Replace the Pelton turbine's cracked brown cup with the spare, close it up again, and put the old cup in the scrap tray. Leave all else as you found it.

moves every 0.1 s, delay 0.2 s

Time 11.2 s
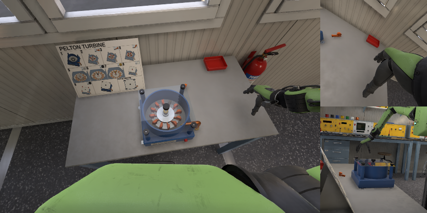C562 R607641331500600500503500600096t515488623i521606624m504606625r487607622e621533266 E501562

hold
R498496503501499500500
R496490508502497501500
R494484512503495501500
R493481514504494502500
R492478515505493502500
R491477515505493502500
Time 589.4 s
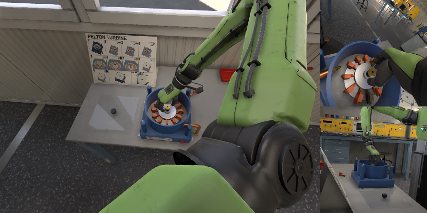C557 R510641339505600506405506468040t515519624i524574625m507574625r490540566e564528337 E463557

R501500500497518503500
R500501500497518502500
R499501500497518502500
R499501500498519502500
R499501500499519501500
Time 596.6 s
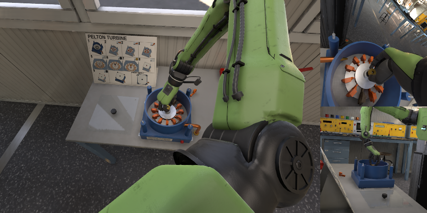C557 R510641339505599509430510429017t515530624i524561626m506562626r490543555e548524341 E463557

Rt500515496i498491497m500491496
Rt500505499i499497499m500497499
Rt500499500i500501500m500501500
Rt500498500i500502500m500502500
Rt500497500i500503500m500503500
Rt500496500i500504500m500504500
Rt500491500i500511500m500510500r500498505
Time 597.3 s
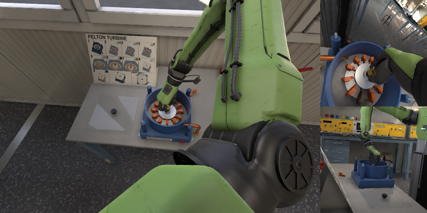C557 R510641339505599510431510428022t515527624i525564626m506564626r490543555e547524341 E463557

Rt500494500m500509499r500499505
Ri499506499m500506499r500499505
Rr500499506
R500500500500501500500
R500500500500506500500r500499504
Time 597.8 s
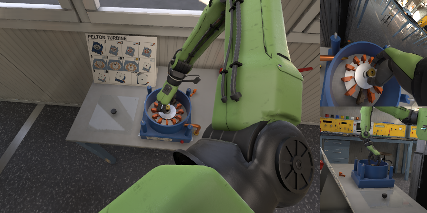C557 R510641339505599510431511428040t515520624i524574626m506574625r490542560e546524341 E463557

R500500500501511501500
R500500500501513501500
R500500499500514502500
R500500500500515502500
R500500500500516502500
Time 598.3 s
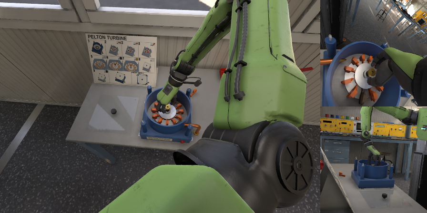C557 R510641340506599510421511440040t515520624i524574625m506574625r490540566e553525340 E463557

R500500500499516502500
R501500500499516502500
R501501501498517502500
R501501500498517502500
R500501500498518503500
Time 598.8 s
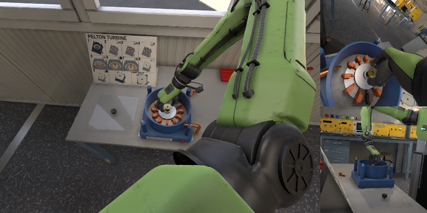C557 R510641339505600507407507465040t515520624i524574625m506574625r490540566e564528337 E463557

R500500500498518503500
R500501500497518503500
R500501500497518502500
R500502501498518501500
R500502500499518501500
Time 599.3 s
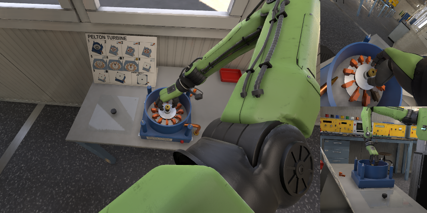C557 R509641340501600501400501497040t515520624i524574625m506574625r490540566e574533333 E463557

R500501500500519500500
R500500499502519499500
R500499500501518500500
R500498500499518500500
R500498500498518500500
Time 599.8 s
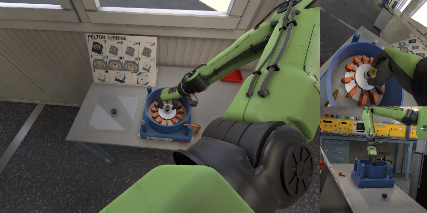C557 R509642340501600500405501531040t515520624i524574625m506574625r490540566e580537330 E463557

R500498501497518500500
R500499501495518499500
R499499500495517498500
R498499500497516496500
R498500500498516495500
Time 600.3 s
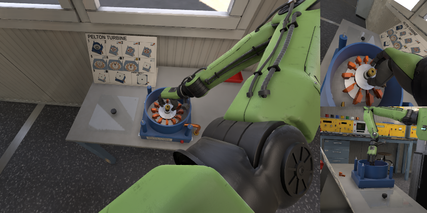C557 R509641340500600494420504560040t515520624i524574625m506574625r490540566e576535332 E463557

R499501500500516495500
R499501500502516496500
R499500499503515498500
R499501499503514499500
R500501499504514500500
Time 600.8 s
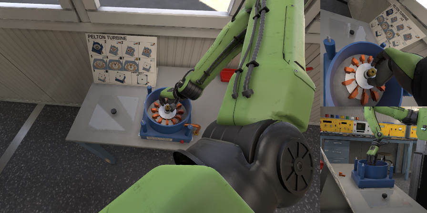C557 R509641340506600492442509581040t515520624i524574625m506574625r490540566e557528340 E463557

R500500499504513501500
hold
R500500499501502500500
hold
Rt500505500i500496500m500495500
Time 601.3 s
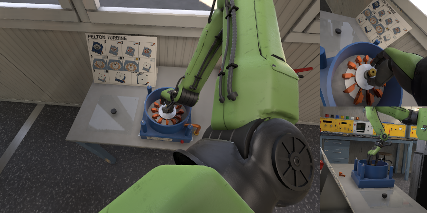C557 R509641340504600497459504591040t515520624i524574625m506574625r490540566e547528343 E463557

hold
Ri500496500m500495500
Rt500504500i500496500m500495500
Rm500495500
Rt500503500i500496500m500495500
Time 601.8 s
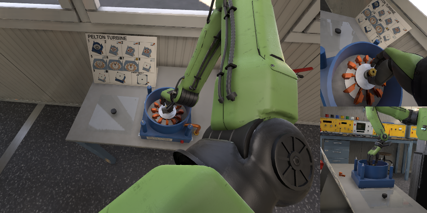C557 R509641340504600497459504591031t515524624i524570625m506569625r490540566e546528343 E463557

Rt500504500i500496500m500495500
Rt500504500m500495500
R500500500t500504500i500496500m500501500
Rt500499500i500496500m500501499
R500500500499498500500t500501500i500501500m500498499
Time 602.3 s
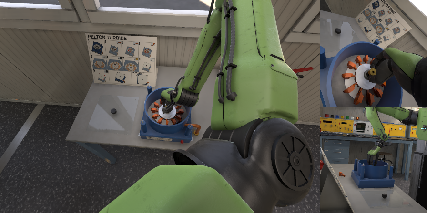C557 R509641340504600497459504591021t515528625i524564625m506564626r490540566e546528343 E463557

R500500501497492499500t501509498i499498499m500493498r500500499
R500500501496488499500t502516495i499495498m500491497r500500497
R500499500496486500500t501511497i500497499m500495498
R500499500497485501500t500512497i500496499m500494498r500500497
R500499500498485502500t499513496i499495499m499493498r500500497
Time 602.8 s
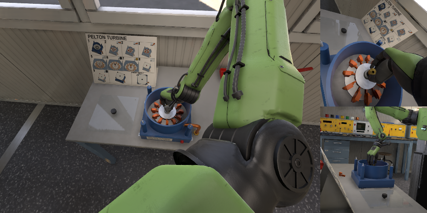C557 R509641340506600493446509584019t517530624i524564625m506563625r490540563e555528340 E463557

R501499500499485504500t499516495i499493498m499492497
R501499500500484505500t499518495i499492498m500491497r500500497
R501499499502483505500t499519493i499491497m500490496r500501497
R500500499503483504500t499520493
R499500499504483503500t499519493m499489495r500501498
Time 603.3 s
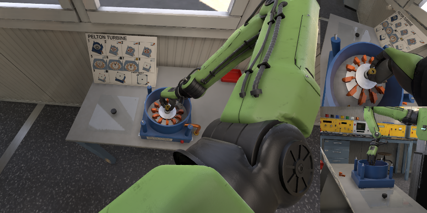C557 R509641340501600493423505564017t517531624i524564625m506563626r490540559e575534332 E463557

R499500499505482501500r500501498
R499501500504482500500
R498501500503482499500
R498501501501481500500t499519493r500501499
R499501501499481501500
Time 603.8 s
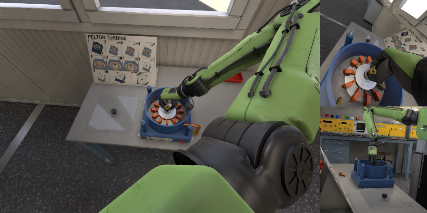C557 R509641340501600501407500536017t516531624i524563625m505562625r490542556e580537330 E463557

R500500501498482501500
R500499501499482500500t498520493m501491497
R500499501501482499500
R500499500502481498500
R499499500503481497500
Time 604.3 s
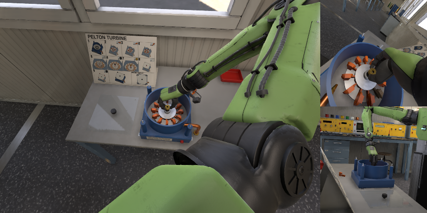C557 R509641340500600499400500506017t516530624i524562624m506562625r490543555e577534332 E463557

R499499500503482497500
R499498500503483497500
R499498500503483497500
R499498500502483497500
R498498500502483497500
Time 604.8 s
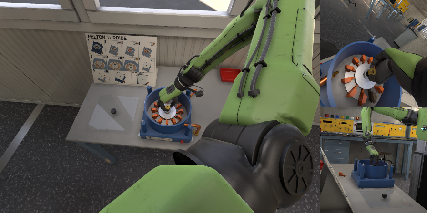C557 R510641339504600506405505471017t515531624i524563625m507563626r490543555e566529336 E463557

R498498499501483498500
R498498499501484498500
R498498499500484498500
R498498499500485498500
R498498499500486498500t500519494m499489495
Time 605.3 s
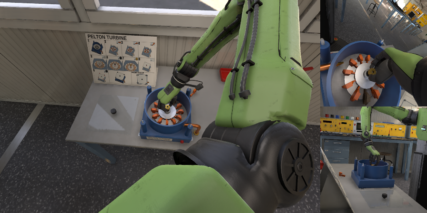C557 R510641339505599509418509443017t515531624i524563625m507563626r490543555e554525339 E463557

R499498499500486498500
R499498499500490499500
R498498499500495499500
hold
R498498500500500500500
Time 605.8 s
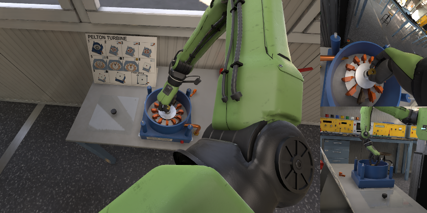C557 R510641339505599510431511428017t515530624i524563625m506562626r490543555e547524341 E463557

hold
hold
Rt500510497i499496499m500495498
Rt500499500i500499500m500499500
Rt500499500i500501500m500502500
Rt500498500i500503500m500503500
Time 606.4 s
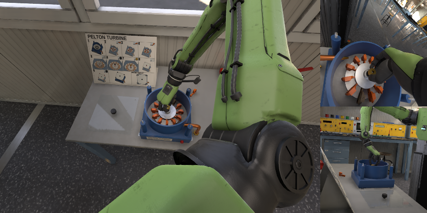C557 R510641339505599509431510428018t515530624i524563625m506563626r490543555e547524341 E463557

Rt500497500i500504500m500504500
Rt500493500i500508500m500509500r500499503
Rt500492499i500508500m500509499r500499505
Rt500495500r500499505
Rr500499506
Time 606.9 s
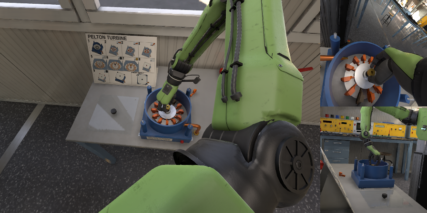C557 R510640340505599510431511428032t515523624i524570625m506570626r490542557e547523341 E463557

Ri499501500r500499505
R500500500500503500500r500499504
R501500500500508500500
R501500500501512501500r500500501
R500500499501514501500r500500501
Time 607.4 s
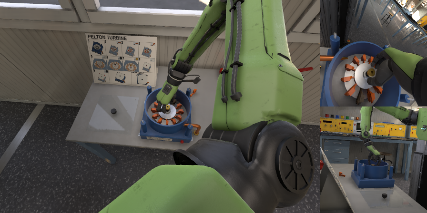C557 R510640340506599509429511431040t515520624i523574625m506575625r490540565e549524341 E463557

R500500499500515502500
R500500500500515502500
R500500500500516502500
R500500501499516502500
R501500500498516502500
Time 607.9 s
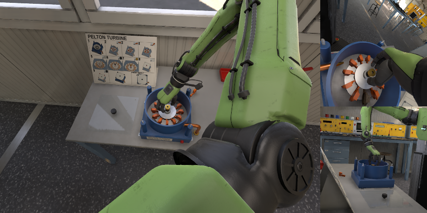C557 R510641339505599509413509452040t515520624i523574625m506575625r490540566e559526339 E463557

R501501500498517502500
R500501500498518503500
R500501501498518503500
R501501500497518503500
R500501500497518502500
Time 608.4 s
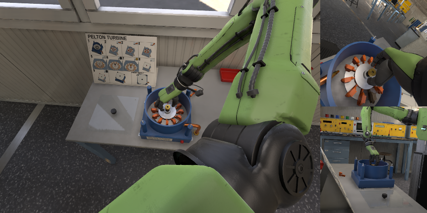C557 R510641339503600504403504478040t515520624i523574625m506575625r490540566e568529336 E463557

R500501501497518502500
R500502500498518502500
R500502500500518501500
R499500499502518499500
R499499499502518499500
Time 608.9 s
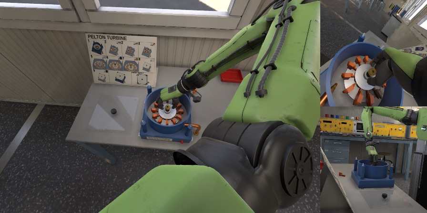C557 R509642340499600499401500514040t515520624i523574625m506575625r490540566e578536331 E463557

R499499499500519500500
R500498500498519500500
R501498501497518500500
R500499501496517500500
R500499501495517498500
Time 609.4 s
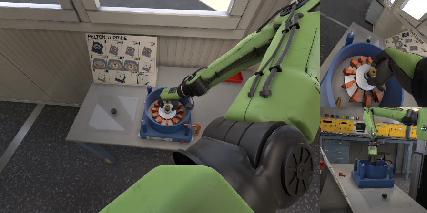C557 R509641340500600498412501547040t515520624i523574625m506575625r490540566e580537330 E463557

R499499500496517497500
R499500500498517495500
R499501500499516495500
R499500500500515496500
R499500500502515497500
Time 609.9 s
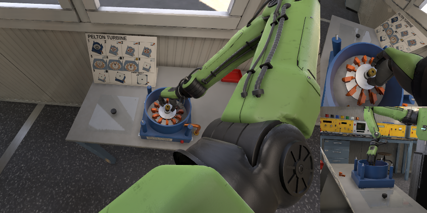C557 R509641340503600492431508572040t515520624i523574625m506575625r490540566e567530336 E463557

R499500499503515498500
R499500499504514499500
R500500499504514500500
R500500499503510501500
R500500499501505501500
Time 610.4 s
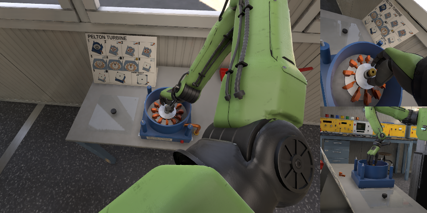C557 R509641340505600495453506588040t515520624i523574625m506575625r490540566e550528342 E463557

hold
hold
Rt500505500i500496500m500496500
hold
Rt500505500m500496500
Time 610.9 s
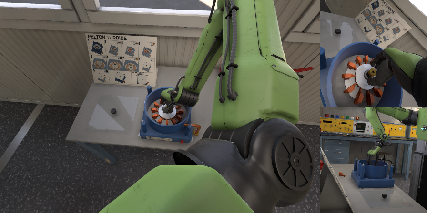C557 R508641340503600497459504591040t515520624i523574625m506574625r490540566e547528342 E463557

Rt500505500i500496500m500496500
Rt500504500m500496500
Rt500504500i500497500m500496500
R500500500t500504500i500497500m500496500
Rt500499500i500497501m500496501
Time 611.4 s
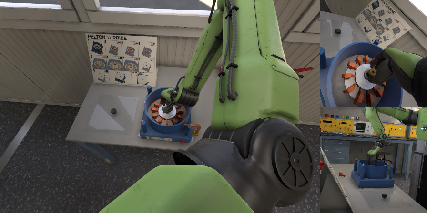C557 R509641340503600497459504591026t515527624i523568625m506568625r490540566e547528342 E463557

Rt500499499i500497500m500496500
Rt500499500i500496500m501500500
R500500500499497499500i500494500
R500500500498492498500t500505499i500498499m500497499
R500500500497488499500t501512497i499495498m499493498r500500497
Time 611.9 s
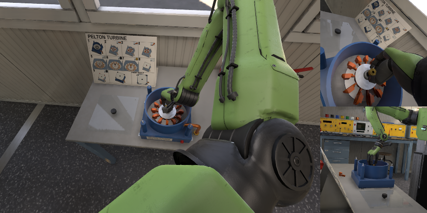C557 R509641340504600497457505590022t515527625i524563626m507565625r490540566e548528342 E463557

R500499500496486500500t501512497
R500499500496485501500t501513496i499494498m500493497r500500497
R500499500497485502500t500513496i499493498r500500497
R501498500498485504500t499514496m500493497
R501498500500484505500t499513496m500494498r500500497
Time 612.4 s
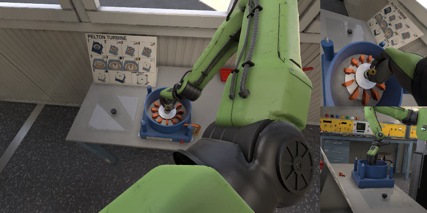C557 R509641340505600492437510577018t516529624i524563625m506562625r490540562e563529338 E463557

R501499499502483505500t499514496m500493498r500501497
R500500499504483504500t499515495i499491497m500491496
R499500499505483503500t499517494i498490496m500490495r500501497
R499500499505482501500t499518494i498489496m499489495
R499501499504482500500t498512497i499493498m499493497r500501498
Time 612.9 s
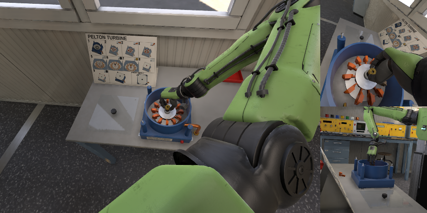C557 R509641340500600496416502554018t516530624i524563625m507563625r490541558e580537330 E463557

R499501500503482499500
R499501501501482500500t499513496i499493498r500501499
R500501501498481501500t500516495m500492497
R501501501498481501500t500518494i498492497m500491496
R501500500500482500500t500519493
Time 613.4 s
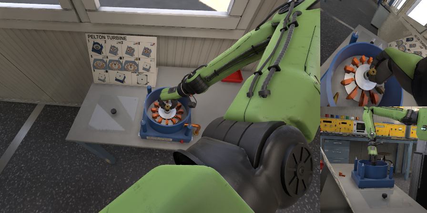C557 R509641340500600500403500523018t515529624i524562625m506562625r490543556e578536331 E463557

R500499500501482499500t500519494
R500498500502482498500
R500499500503482497500
R499498499503482497500
R499498499503482497500
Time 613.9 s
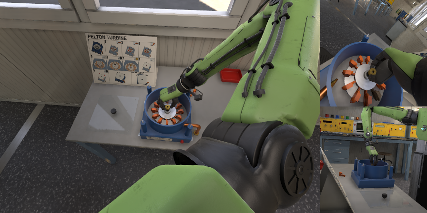C557 R510641339502600502401502490017t515530624i524562625m506562625r490543556e572531334 E463557

R499498500502482497500
R499498500502483498500
R499498500502483498500
R499498500501483498500
R498498500501484498500
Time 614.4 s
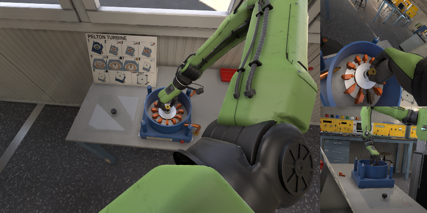C557 R510641339505600507409507459017t515531624i524563625m506563625r490543556e561527338 E463557

R498498500501485498500
R498498500500485498500
R498498500500486498500
R498498500500487499500t499517494i499490497m500489495
R498497500500490499500
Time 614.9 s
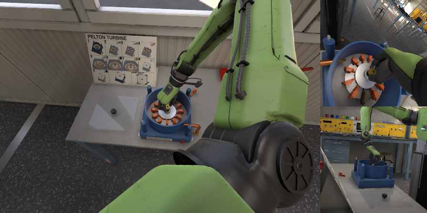C557 R510641339506599509425510435018t515530624i524563625m506563625r490543556e550524340 E463557

R498498500500495499500
hold
R499498500500500500500
hold
hold
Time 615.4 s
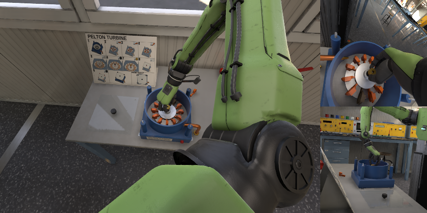C557 R510641339505599509431510428017t515530624i524562625m506562625r490543556e547524341 E463557

Rt499509498i499495499m500495498
Rt501500500i500499500m500499500
Rt500498500i500501500m500501500
Rt500498500i500503500m500503500
Rt500497500i500504500m500504500
Rt500493500i500508500m500508500r500499502
Rt500492500i499508500m500508500r500499505
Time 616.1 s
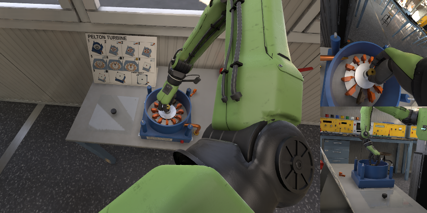C557 R510640340505599509431510428023t515527624i525565625m506565625r490543556e547524341 E463557

Rr500499506
Rt500498500r500499506
Rr500499505
R500500499500503500500r500499504
R500500499501508500500
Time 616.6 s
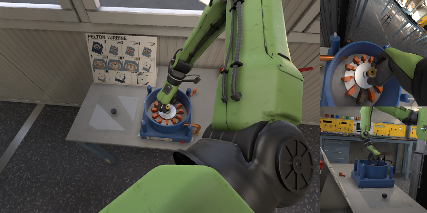C557 R510640340505599509431510428039t515520624i524574625m506574625r490541563e547524341 E463557

R500500499501512501500
R500500499500514502500
R500500500500514502500
R500500500500515502500
R500500500500516501500
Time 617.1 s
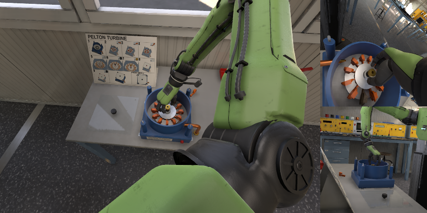C557 R510640339505599509419510442039t515520624i524574625m506574625r490540566e555525340 E463557

R500500500499516502500
R501500500498516502500
R501500500498517503500
R500501500498518503500
R500501500498518502500
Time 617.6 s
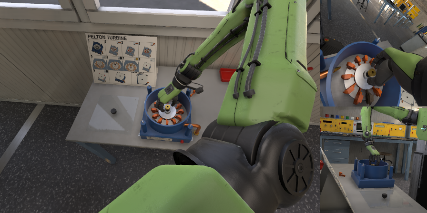C557 R510641339504600506405506468039t515520624i524574625m506574625r490540566e565528337 E463557

R500501500497518502500
R500501501497518503500
R500501501498518502500
R500501501498518501500
R500501500500518501500
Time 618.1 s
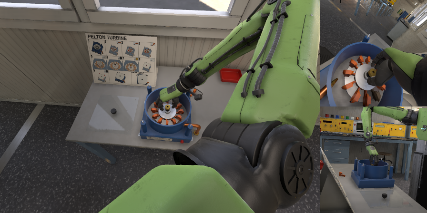C557 R509641339501600500400501501039t515520624i524574625m506574625r490540566e575533332 E463557

R499501499502518500500
R500500499502519499500
R501499500500519500500
R500498501498518500500
R500498501497518500500
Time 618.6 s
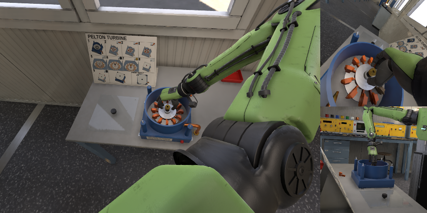C557 R509642340501600501406500534039t515520624i524574625m506574625r490540566e580537329 E463557

R500499501496518500500
R500499501495517499500
R500499500496517497500
R499500500497517495500
R498500500499516495500
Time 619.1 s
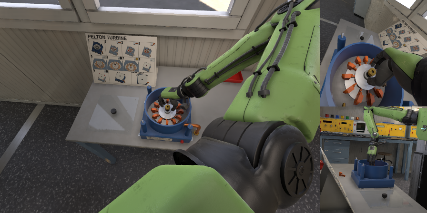C557 R509641340500600494422504563039t515520624i524574625m506574625r490540566e575534332 E463557

R498501500501515495500
R499501500502515496500
R499500499503515498500
R500500499504514500500
R500500499504513501500
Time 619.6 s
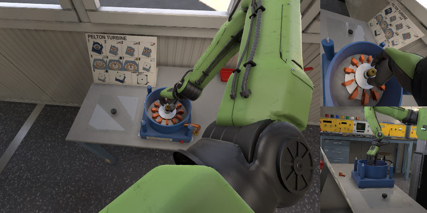C557 R509641340506600493444509582039t515520624i524574625m506574625r490540566e555528340 E463557

R500500500503510501500
hold
hold
R500500499500500500500
Rt500505500i500495500m500495500
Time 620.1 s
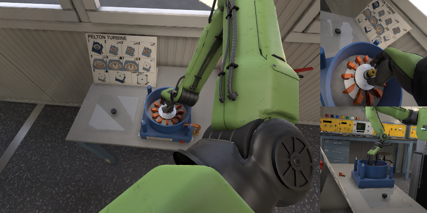C557 R509641341503600497459504591039t515520624i524574625m506574625r490540566e547528342 E463557

R500500500
Rt500505500i500495500m500495500
Rt500504500i500495500m500495500
Rt500504500i500495500m500495500
Rt500504500i500495500m500495500
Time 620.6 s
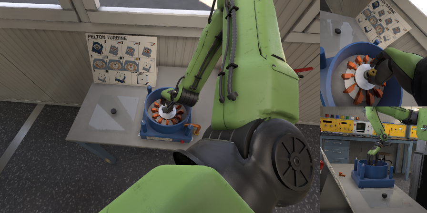C557 R509641341504600497459504591028t515525624i524568625m506568625r490540566e547528342 E463557

Rt500504500i500495500m500495500
Rt500499500i500495500m500495500
R500500500499498499500t500504499i500498499m500498499
R499500500498492499500t501512496i499495498m500495497r500500498
R500500500496488499500t502521494i498492497m500493496r500500497
